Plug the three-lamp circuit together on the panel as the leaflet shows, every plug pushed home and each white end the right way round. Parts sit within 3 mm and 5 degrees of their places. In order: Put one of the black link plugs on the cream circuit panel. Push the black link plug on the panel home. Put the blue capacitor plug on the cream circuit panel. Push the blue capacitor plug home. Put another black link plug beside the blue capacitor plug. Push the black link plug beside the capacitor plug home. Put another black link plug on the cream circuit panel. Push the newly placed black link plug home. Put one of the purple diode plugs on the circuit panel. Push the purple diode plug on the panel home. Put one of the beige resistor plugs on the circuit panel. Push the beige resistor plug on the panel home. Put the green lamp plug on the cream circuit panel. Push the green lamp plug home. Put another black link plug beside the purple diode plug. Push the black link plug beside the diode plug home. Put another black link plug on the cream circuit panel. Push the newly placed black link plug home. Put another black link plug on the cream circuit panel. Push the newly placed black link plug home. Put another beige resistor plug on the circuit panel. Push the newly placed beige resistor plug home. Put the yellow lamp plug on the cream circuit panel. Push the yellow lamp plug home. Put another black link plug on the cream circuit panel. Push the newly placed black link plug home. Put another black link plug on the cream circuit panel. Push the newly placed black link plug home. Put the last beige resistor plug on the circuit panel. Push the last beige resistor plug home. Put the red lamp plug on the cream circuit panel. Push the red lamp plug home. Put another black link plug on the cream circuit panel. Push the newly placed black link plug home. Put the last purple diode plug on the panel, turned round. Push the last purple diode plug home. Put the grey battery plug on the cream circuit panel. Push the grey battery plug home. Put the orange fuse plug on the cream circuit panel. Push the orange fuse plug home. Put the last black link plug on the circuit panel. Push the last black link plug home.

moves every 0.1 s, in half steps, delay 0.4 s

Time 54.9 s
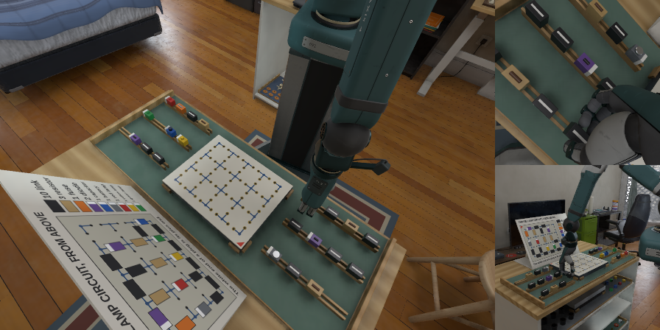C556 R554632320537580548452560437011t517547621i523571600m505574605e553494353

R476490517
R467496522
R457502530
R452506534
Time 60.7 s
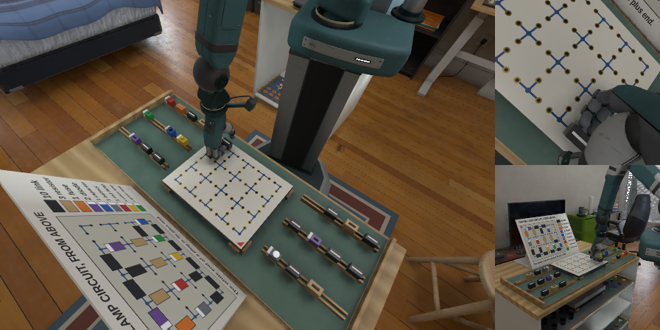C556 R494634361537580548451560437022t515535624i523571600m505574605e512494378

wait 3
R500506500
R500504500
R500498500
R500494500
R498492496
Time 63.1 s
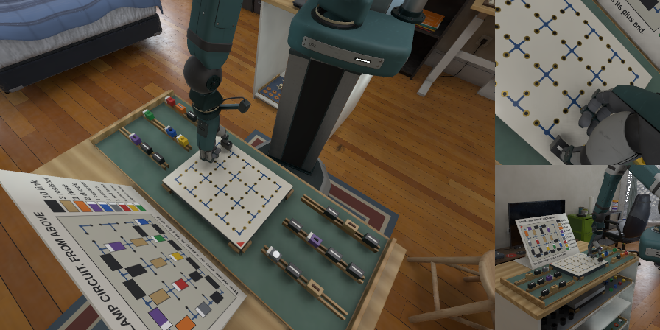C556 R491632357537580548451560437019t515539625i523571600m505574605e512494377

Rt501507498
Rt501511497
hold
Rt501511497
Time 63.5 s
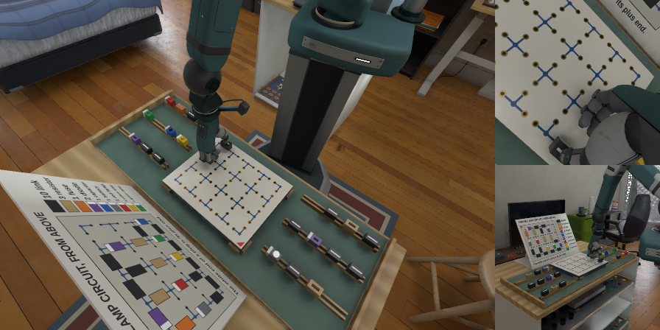C556 R490633357537580548451561437021t515536624i523571600m505574605e511496377

Rt502511497
hold
hold
R500514500t502509497
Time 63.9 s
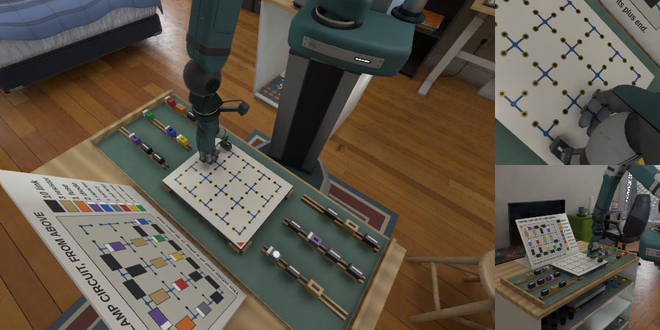C556 R491633357537580548451561437019t515539624i523571600m505574605e511496377

R500516500
R500518498
R500518498
R500518500
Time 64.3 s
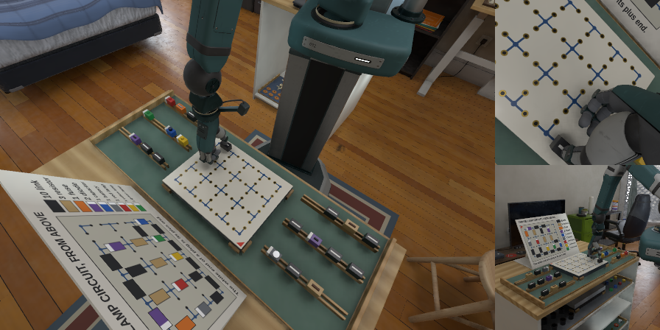C556 R491633357537579548451561438017t515541624i523571600m505574605e511496376

R498518500
R498518500t503508498
hold
hold
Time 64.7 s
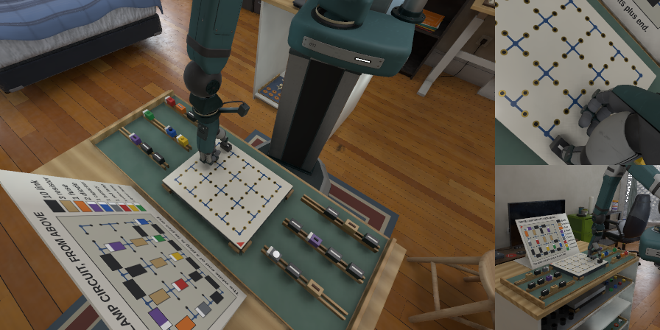C556 R491634357537579548451561438018t515540624i523571600m505574605e511496376

Rt502509497
Rt501509497
Rt501507498
R502516502
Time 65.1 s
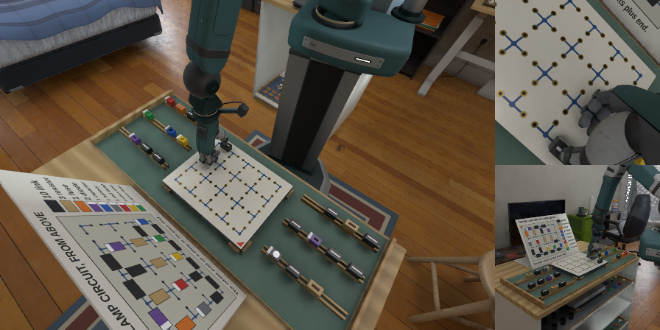C556 R490634357537580548451561437019t516538625i523571600m505574605e511496376

R502514504
R502508504t500507498
R502500502
R500492500
R500484498
R498480500t499501499
R495482505
R483488510
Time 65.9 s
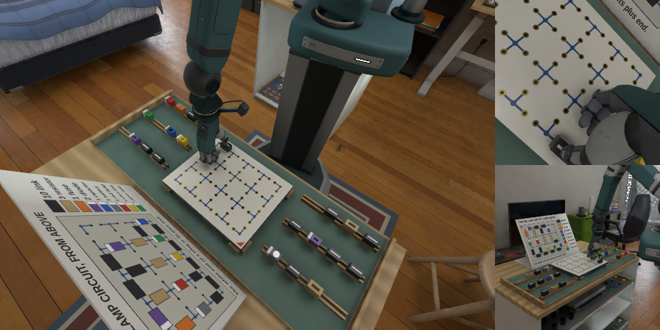C556 R490633357537580548451560437014t516544623i523571600m505574605e512495377

R469492514t499500500
R454496520
R445502525
R439506530
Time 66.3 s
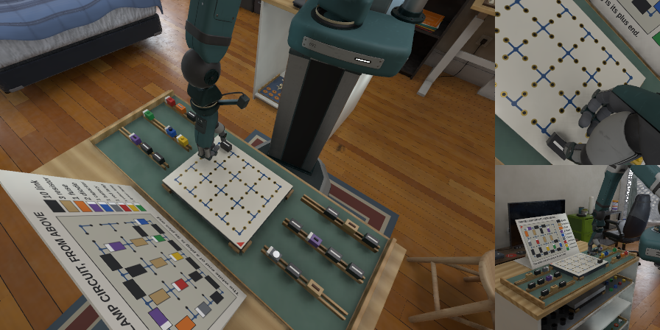C556 R490628358537580548451560437013t515545622i523571600m505574605e513491380

R436508532
R434510533
R435510530
R435510530500498500500
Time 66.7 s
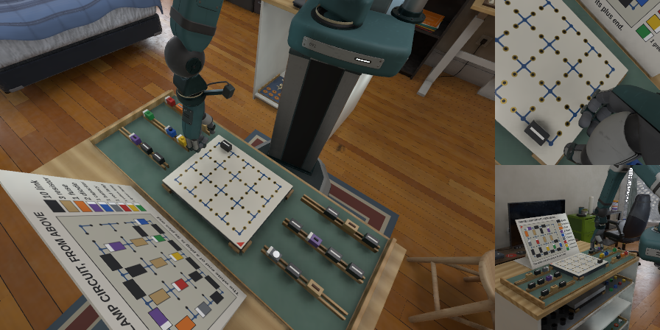C556 R477625363537580548451561437013t514545622i523571600m505574605e509492384

R433510531
R439514526
R448518521
R462526517
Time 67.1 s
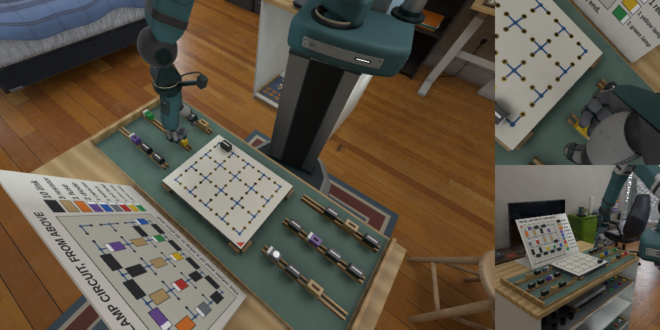C556 R465626369537579548451561437013t514545622i523571600m505574605e502497389

R475532511
R485534506
R494534503
R500530500
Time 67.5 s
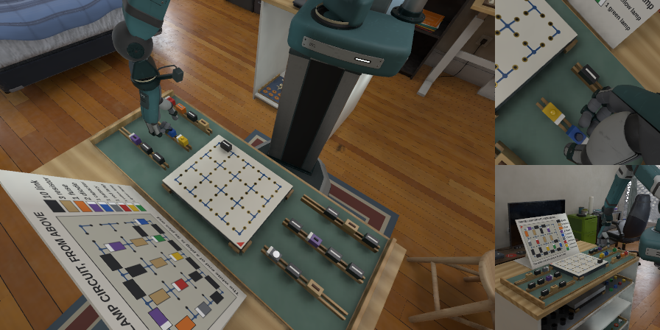C556 R451628375537579548451561437013t514545622i523571600m505574605e496503392

R502526500
R502518500
R500512500
R500510500
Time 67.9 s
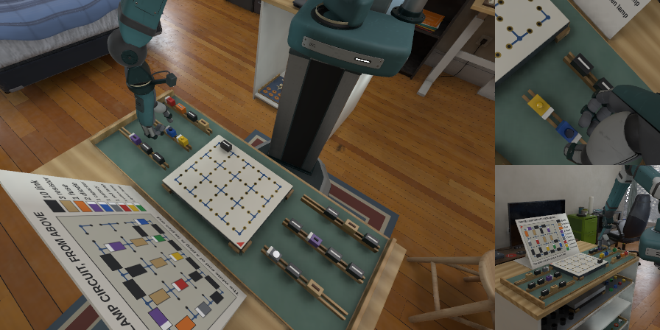C556 R449634376537579548451561437013t514545622i523571600m505574605e493508392

hold
hold
hold
hold
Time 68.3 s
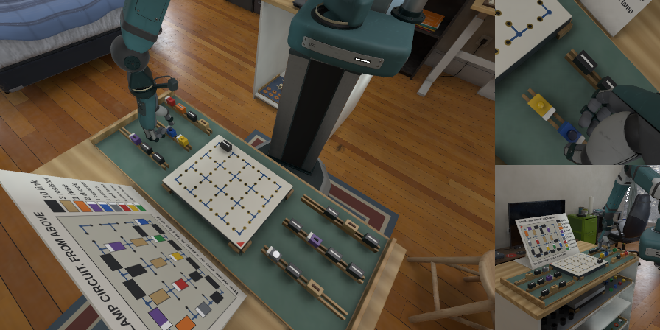C556 R449635376537580548451561437013t514545622i523571600m505574605e493509392

R502512500
R502516500
R502518502
R500520502
R498522500
R498520498
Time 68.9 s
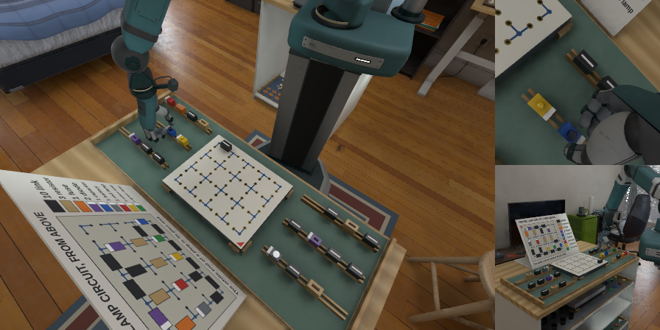C556 R449636376537580548451561437013t514545622i523571600m505574605e493509392

R500518500t501501500
R502514502t500501500
hold
R502510502
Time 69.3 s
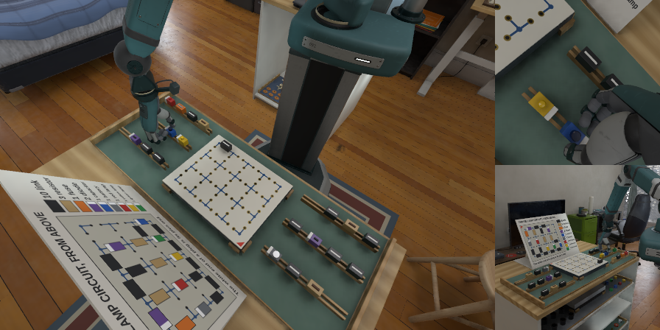C556 R449638376537580548451561437013t514544622i523571600m505574605e492511392

hold
R500508502t501500500
Rt503500500
hold
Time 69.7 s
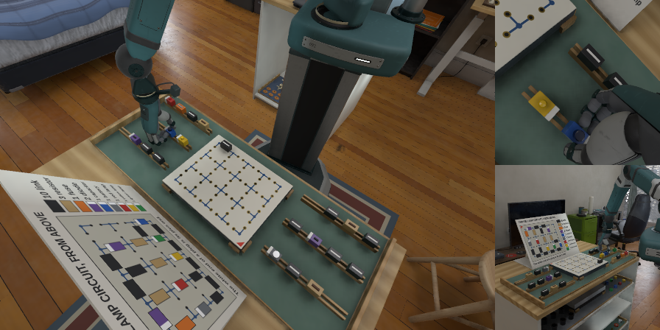C556 R450640376537580548451561437013t514545623i523571600m505574605e492512392

Rt501500500
Rt501512495
Rt501513494
Rt502513494
Rt502513493m500499500
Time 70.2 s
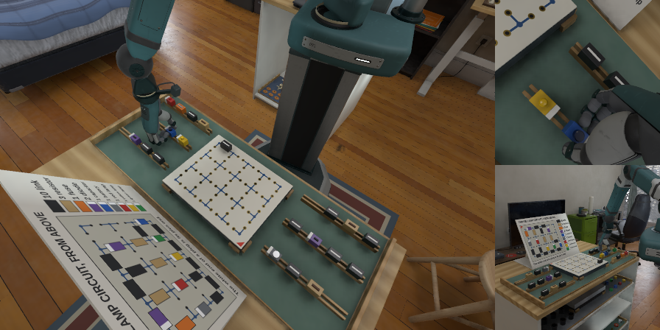C556 R450640377537580548451561437013t517545623i523571600m505574605e492511392

hold
Rt503512494
Ri500498500
hold
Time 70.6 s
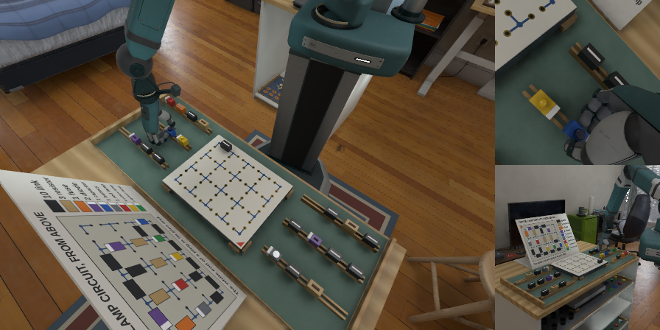C556 R450640377537580548451561437010t517549621i523573599m505575605e492511392

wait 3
R500508500
R500504500
R500502500
R500498500
R500494500
R500488500
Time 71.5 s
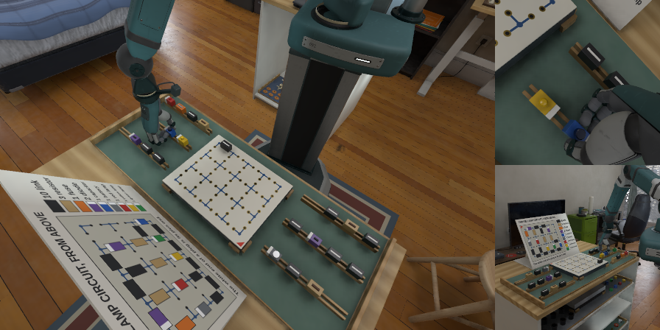C556 R450640377537580548451561437010t517549621i523573599m505575605e492511392

R500484500
R502480500
R502478500500498500500
R502478498500496500500
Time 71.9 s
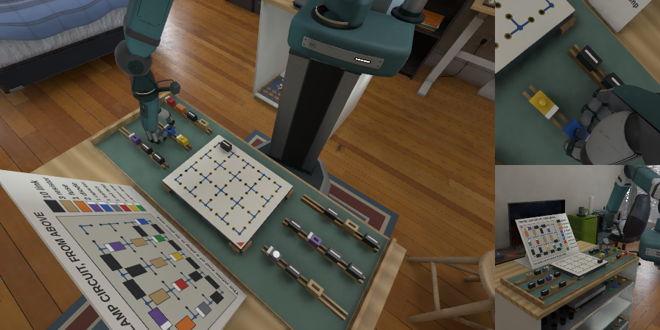C556 R450636377537580548451560437010t517549621i523573600m505575605e493509392

R504482498500494500500
R506484497500492500500
R509486495500488498500
R513490492500484498500
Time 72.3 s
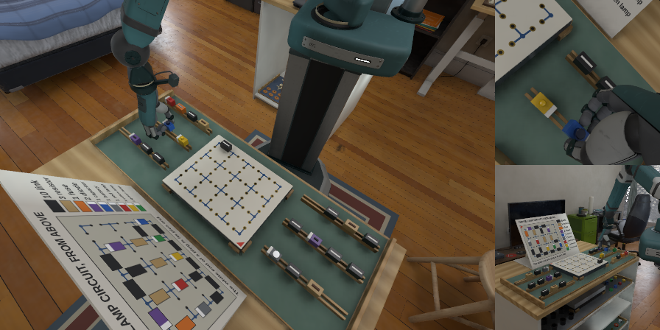C556 R450631377536580548452560436010t517549621i523573600m505575605e495504393

R515496490500482500500
R517498490500478500500
R519500490500474500500
R521506489500472500500
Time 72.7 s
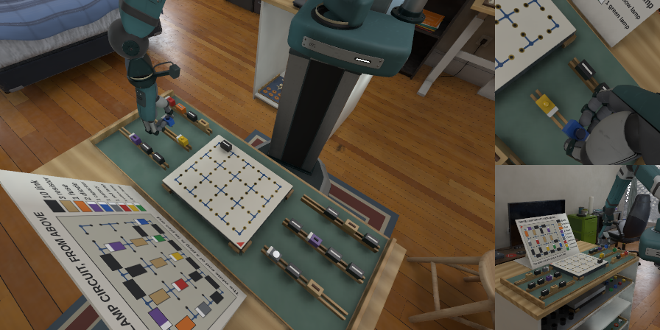C556 R452625376532580552458561432010t517549621i523573600m505575605e498500393

R521508487500470500500
R523508487500468500500
R523508487500468500500
R525508487500468498500
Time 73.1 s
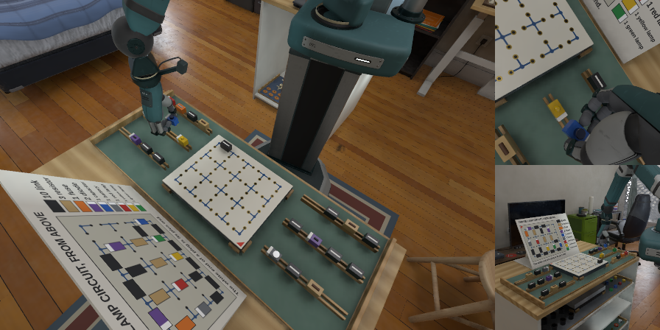C556 R456624373521580557472560425010t517549621i523573600m505575605e501498391

R524508485500468498500
R525508487500468500500
R525506487500468500500
R525506489500468500500
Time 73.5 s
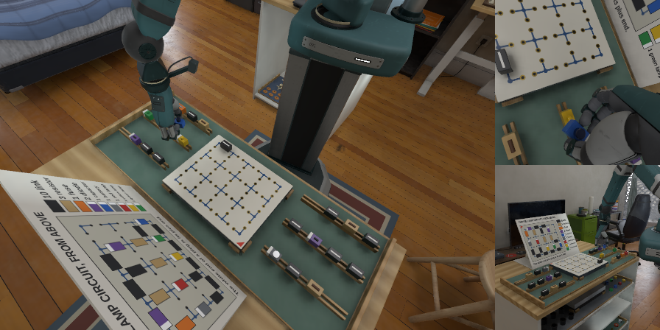C556 R460624371507580560491560421010t517549621i523573600m505575605e503496388

R525508489500468500500
R523508489500468500500
R523508487500468500500
R523508489500468500500
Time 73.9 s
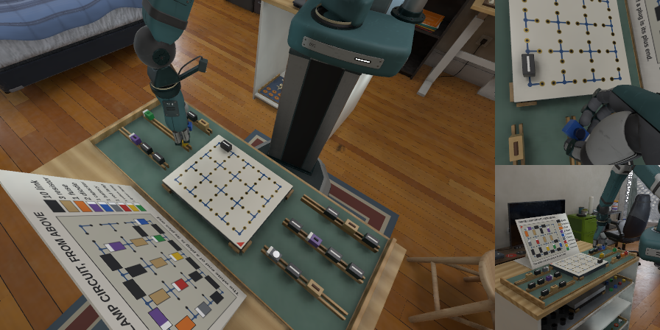C556 R465624368491580560511560421010t517549621i523573600m505575605e507494385

R525508489500468500500
R525508489500468500500
R523508489500468498500
R521508487500470498500
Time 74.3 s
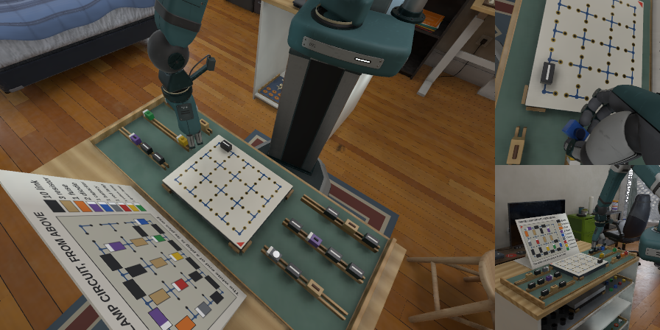C556 R469624365478580556528560425010t517549621i523573600m505575605e510492383

R521508489500472500500
R519508492500476500500
R515506492500478500500
R513506494500480500500
